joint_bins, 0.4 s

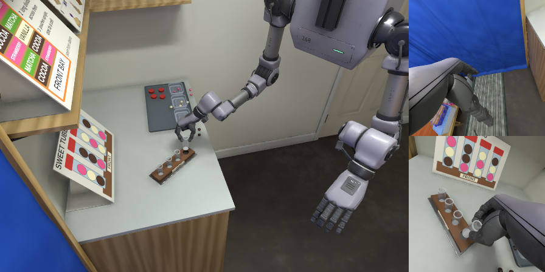R joints -9 4 94 -24 -55 67, 430 -354 102, 17 12 -98, 61 -80 1, 20, tips 15 29 124, 22 63 126, 5 63 125, -12 43 55, -28 40 51. L joints 4 14 127 11 -93 8, 457 313 314, 0 0 -100, -100 0 0, 96, tips 15 12 123, 26 -105 124, 5 -106 125, -16 -106 122, -40 -102 103. Torso joints 779. Base. Camera 1023 394 1040, -50 -52 -70, -72 69 0

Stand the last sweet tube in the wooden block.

128 129 117 130 143 136 13 128 128 128 128 128 128 128 128 128 128 128 128 128 128 128 128 128 128 128 128 128 255 128 128 128 128 128 128 128 128 128 128 128 128 128 128 128 128 128 128 128
